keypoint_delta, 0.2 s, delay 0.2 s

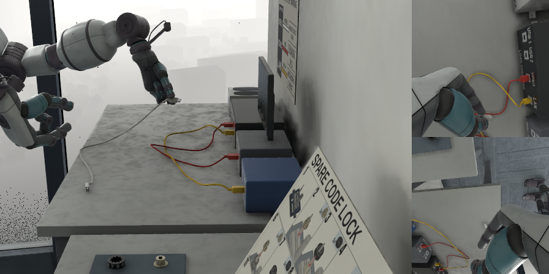R -295 337 1184, 59 9 80, -19 98 3, 12, tips 22 35 153, 23 81 155, 9 55 92. L -109 425 1698, 45 39 -80, 3 -91 -42, 0, tips 23 -46 153, 25 -69 154, 9 -56 79. Base. Camera 556, 0 31 95, 100 1 0

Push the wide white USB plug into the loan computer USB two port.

R500501500501495500499504500t500500500i500501500m500500500 L513538560536467513532469505t503484494i502516494m500500500
